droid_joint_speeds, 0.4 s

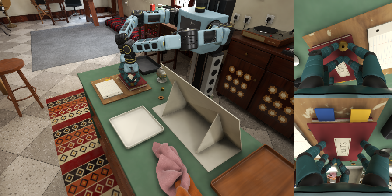R joints 91 25 -102 76 -69 63 42, 539 -25 56, -2 40 -91, -100 -4 1, 80, tips 18 -48 130, 19 49 131, -19 48 131, -19 -48 131. L joints 97 12 -111 62 -74 76 30, 566 66 52, -1 0 -100, 96 -29 0, 17, tips 18 17 131, 19 -17 131, -19 -5 127, -19 7 127. Torso joints 624. Base. Camera 890 887 621, -36 -70 -62, -89 46 0

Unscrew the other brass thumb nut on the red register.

[0.00, 0.00, 0.00, 0.00, 0.00, 0.00, 0.00, 0.29, -0.001, 0.001, 0.003, 0.000, -0.003, 0.000, 0.000, 0.000, 0.000, 0.000, 0.000, 0.000, 0.01, -0.10, -0.11, -0.24, 0.13, -0.01, 2.06, 0.98, -0.001, 0.003, 0.001, 0.000, -0.008, 0.004, 0.000, -0.006, 0.003, 0.000, 0.007, 0.005, 0.000, 0.000, 0.000, 0.000]
